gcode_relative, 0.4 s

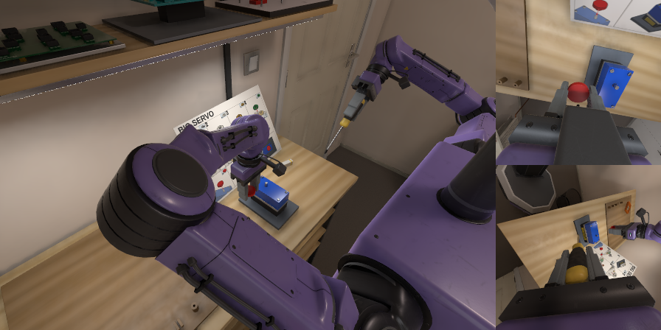R 369 -286 1146, 0 66 -76, 0 76 66, 30. L 437 86 1004, 0 0 -100, 11 -99 0, 38. Base. Camera 108 388 1523, 54 -49 -68, -67 -75 1

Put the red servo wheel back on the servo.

T1 G91 G1 X0.0 Y0.0 Z0.0 A0.0 B0.0 C0.0 S20.4
T2 G91 G1 X8.6 Y-60.0 Z-15.8 A0.0 B0.0 C0.0 S28.9
